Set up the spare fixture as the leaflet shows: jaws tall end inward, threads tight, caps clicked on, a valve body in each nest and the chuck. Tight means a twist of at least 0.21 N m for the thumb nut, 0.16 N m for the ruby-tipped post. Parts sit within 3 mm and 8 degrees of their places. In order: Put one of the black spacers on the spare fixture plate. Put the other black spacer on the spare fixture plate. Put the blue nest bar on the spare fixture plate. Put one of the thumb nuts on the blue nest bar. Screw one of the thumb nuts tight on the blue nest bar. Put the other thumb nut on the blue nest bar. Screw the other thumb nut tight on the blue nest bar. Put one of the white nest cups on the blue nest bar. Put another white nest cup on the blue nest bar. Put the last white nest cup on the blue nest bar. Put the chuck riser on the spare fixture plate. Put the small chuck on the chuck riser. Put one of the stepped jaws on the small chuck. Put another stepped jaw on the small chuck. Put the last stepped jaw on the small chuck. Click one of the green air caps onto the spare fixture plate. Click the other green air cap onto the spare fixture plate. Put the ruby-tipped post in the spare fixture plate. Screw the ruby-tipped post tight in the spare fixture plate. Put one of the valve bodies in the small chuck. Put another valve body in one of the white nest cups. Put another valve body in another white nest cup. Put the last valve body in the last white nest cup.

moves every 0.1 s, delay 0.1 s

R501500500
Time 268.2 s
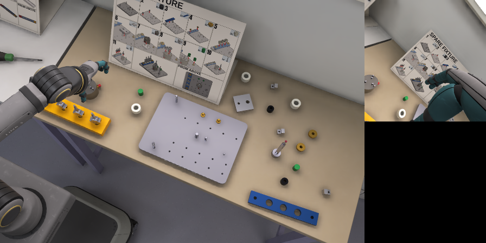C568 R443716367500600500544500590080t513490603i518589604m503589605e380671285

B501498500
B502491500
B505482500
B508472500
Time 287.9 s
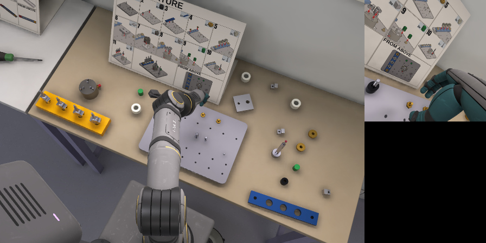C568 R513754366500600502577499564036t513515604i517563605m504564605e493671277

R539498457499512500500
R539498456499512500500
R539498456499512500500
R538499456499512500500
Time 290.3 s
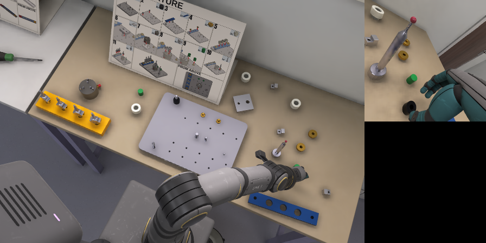C568 R583771315500600500597500524036t513515604i517563605m504564605e503673282

R500501501
hold
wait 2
R500503501
R499506501499500499500
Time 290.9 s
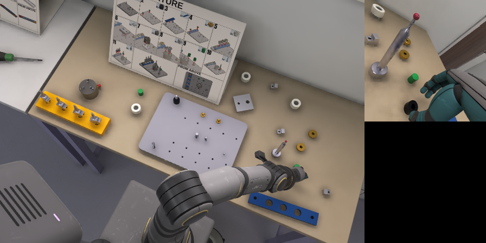C568 R583772315500600500597500524036t513515604i517563605m504564605e503673284

R499510501
R499513501
R499513501
R500511501
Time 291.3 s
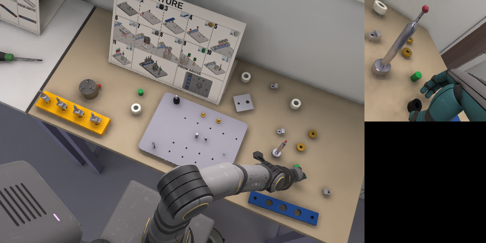C568 R583775316501600500597499524036t513515604i517563605m504564605e504674286

R500508500
R500506500
hold
hold
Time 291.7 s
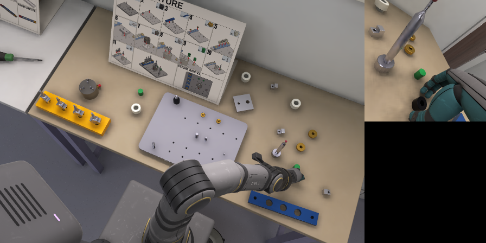C568 R582778316501600500597500524036t513515604i517563605m504564605e505675289

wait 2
Rt500505500i500495500m500495500
hold
Ri500494500
Rt500504500i500494500m500495500
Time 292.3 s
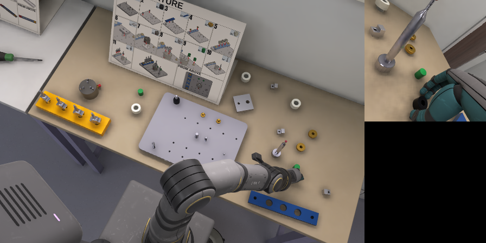C568 R582778316501600500597499524029t513518604i517560605m504560605e505675289

Rt500504500i500494500
Ri500494500m500495500
Rt500504500i500494500m500495500
Rt500499500i500499500m500495500
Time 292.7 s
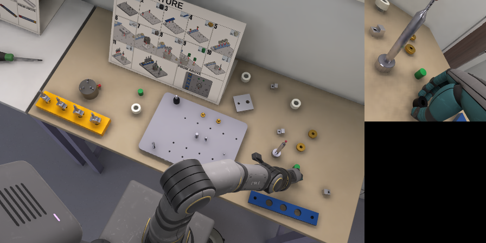C568 R582778316501600500597499524019t513522604i517553606m504554605e505675289

Rm500495500
Rt500504499i500495499m500500499
Rt501512497i500491497m500499499
Ri500492498m500500499
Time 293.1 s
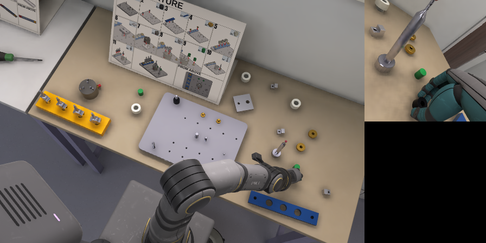C568 R582778316501600500597499524017t513522604i518551606m504552605e505675289

Rt501512497m500497499
Ri499495498m500495498
Rt500507499i499496499m500496499
Rt500502500i500499500m500499500
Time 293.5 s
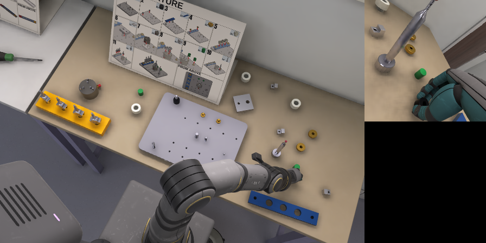C568 R582778316501600500597499524013t513525604i518548605m503553605e505675289

Rt500499500i500501500m500501500
hold
hold
hold
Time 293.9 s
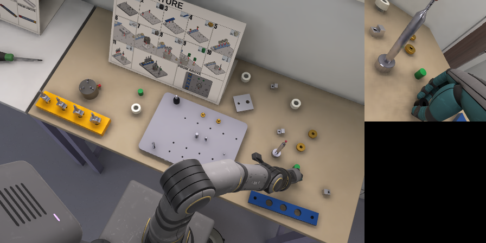C568 R582778316501600500597499524016t513523604i518549605m503554605e505675289

Rt500501500
Ri501499500
Rt500502500
Rt500496499i501506500m501506500
Rt500494500i500510500m501507500
Rt500493500
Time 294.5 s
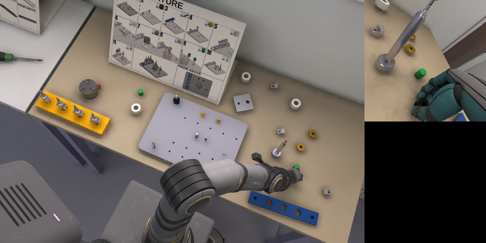C568 R582778316501600500597499524017t513523604i519550605m503555605e505675289

Rt500497500m500502500
R501500499t500501500i499502500m499500500
R501500497
R501500496m500499500
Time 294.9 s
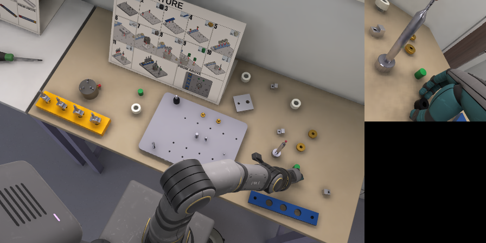C568 R582778316501600500597499524029t513518604i518559605m504561605e505675289

hold
hold
hold
hold
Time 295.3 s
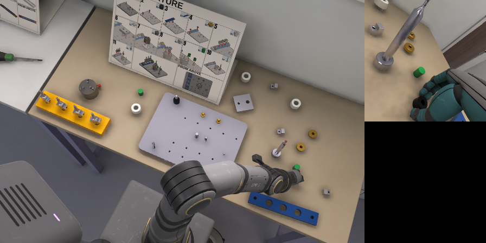C568 R582778315501600500597499524027t513519604i517559605m504560605e505675289

Rt500507501i500495500m500494500
Rt500506501
Rt500507501i500495500
Rt501509500
Rt500511499i500497500m500498500
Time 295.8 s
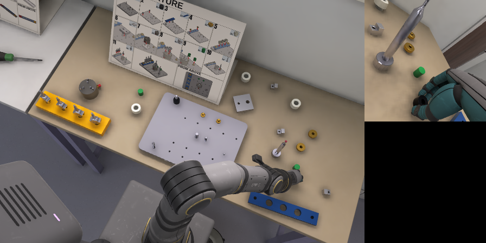C568 R582778315501600500597499524017t513525606i517555605m504555605e505675289

Rt500514497i501496500m499497500
Rt500516496i501494499m499495499
R501501500t499516495i500492498m500493497
Rt499516495m501491496
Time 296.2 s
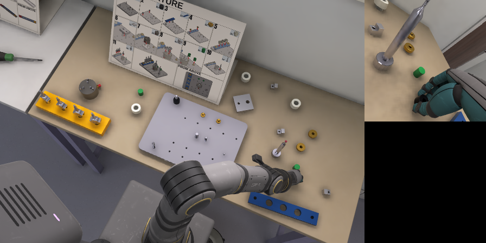C568 R582778315501600500597499524013t513529606i519555606m502556607e505675289

Rt498515495
hold
R500500500
hold
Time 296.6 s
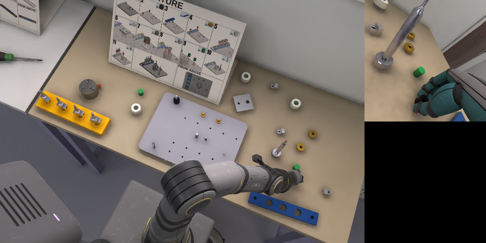C568 R583778315501600500597499524013t512529606i519554606m503556606e505675289

hold
R500496500
R500492500
R500485500
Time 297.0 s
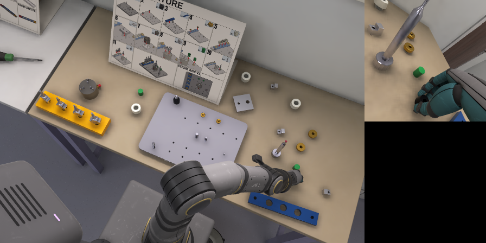C568 R582778315501600499597500524013t512529606i519554606m503556606e505675289

R501479500
R499472502
R496468503500501501500
R485469507500502501500
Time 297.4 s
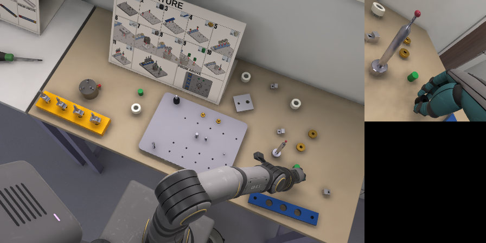C568 R582769315501600500597499524013t511529606i519553606m503556606e501673281

R473473510500503501500
R462479515500504500500
R455483518500506500500
R451486521500506499500
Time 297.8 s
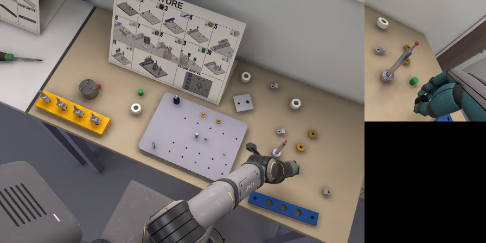C568 R573762318500600500598500521013t511529606i519553606m503556606e500672269

R448488522500507500500
R447489522500506500500
R446490522500506501500
R446490522500506501500
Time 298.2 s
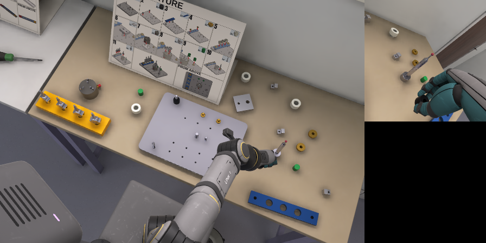C568 R557758325501600500599499513012t511530606i519553606m503556606e498672259

R445490522499506501500
R445491521499506501500
R445493520499505501500
R444495518500505501500
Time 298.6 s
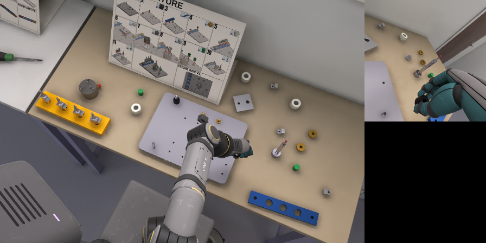C568 R539755332501600500600499507012t511530606i519553606m503556606e497672259

R443497515
R442499513500503501500
R442501510
R442502509499502501500
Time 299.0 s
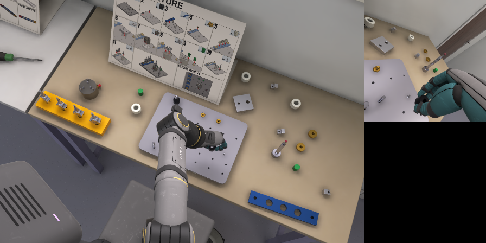C568 R519753337501600501600499502012t511530606i519553606m503556606e496672263

R442503509499502502500
R442502509
R443503509499502502500
R445502508
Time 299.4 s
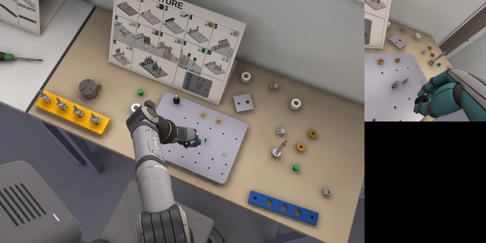C568 R502754339501600500600499500012t511530606i519553606m503556606e494671268

R448502508500502501500
R453503507
R459505507
R472511505
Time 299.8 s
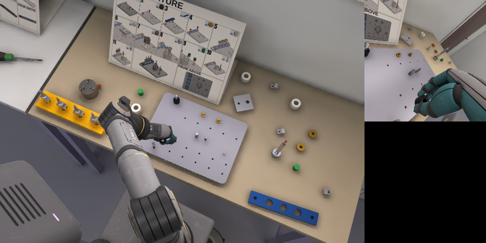C568 R486755342500600500600500498012t511530606i519553606m503556606e490671276

R483516503
R493517501
R498514500
hold
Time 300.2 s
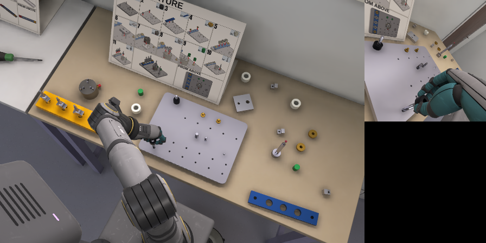C568 R479760343500600500600500498012t511530606i519553606m503556606e487672282

R501504501
hold
hold
hold
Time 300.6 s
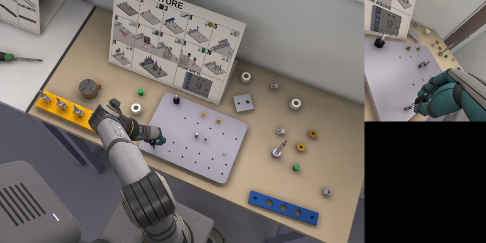C568 R479761343500600500600500498012t511530606i519553606m503556606e486672282

hold
R502500500499500500500
R502501500
R502502500
R501503500499500500500
R501504500
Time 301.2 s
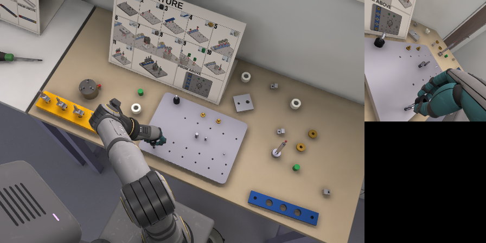C568 R480762343500600499600500498012t511530606i519553606m503556606e486673283

R501504500
R501505500
R501505500
R501507500
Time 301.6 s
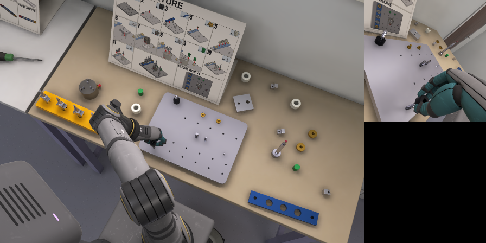C568 R480763343500600499600500498012t511529606i519553606m503556606e486673284

R501508500
R501510500
R501511499
R501511499
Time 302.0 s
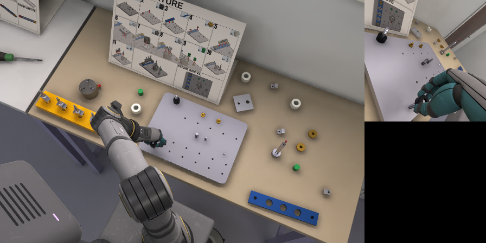C568 R480766343500600499600500498012t511529606i519553606m503556606e485673286

R501511500
R501511500
R501511500
R501510500
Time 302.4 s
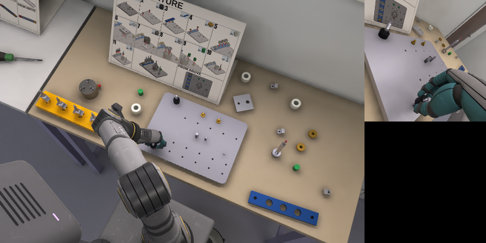C568 R480770343500600499600500498012t511529606i519553606m503556606e484674287

R501508500
R501506500
R501505500
hold
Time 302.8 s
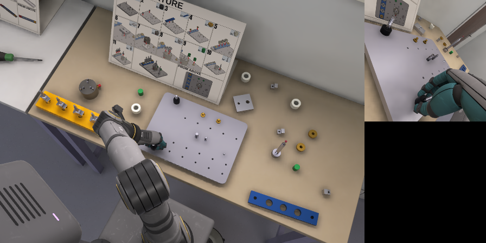C568 R480773343500600499600500498012t511529606i519553606m503556606e483675289

hold
hold
hold
Rt499502499i499500500m500495498
Rt499500500i500499500m500499500
